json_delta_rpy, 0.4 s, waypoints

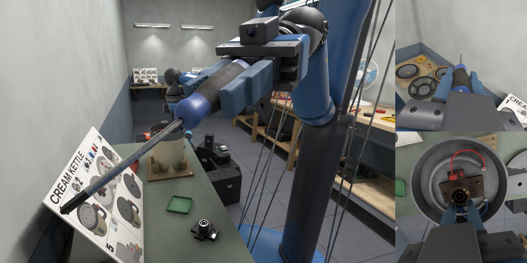R 484 -141 196, 0 0 -100, 15 -99 0, 25. L 444 542 470, 71 64 -31, 67 -74 0, 33. Base. Camera 480 739 507, -10 -93 -35, -99 11 1

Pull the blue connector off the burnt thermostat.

{"right": {"position": {"x": 0.2, "y": 0.3, "z": 0.7}, "rotation": {"roll": 0.0, "pitch": -0.1, "yaw": 0.0}, "grip": 0.00}, "left": {"position": {"x": 0.0, "y": -0.1, "z": 0.2}, "rotation": {"roll": 0.1, "pitch": -0.1, "yaw": 0.0}, "grip": 0.00}}
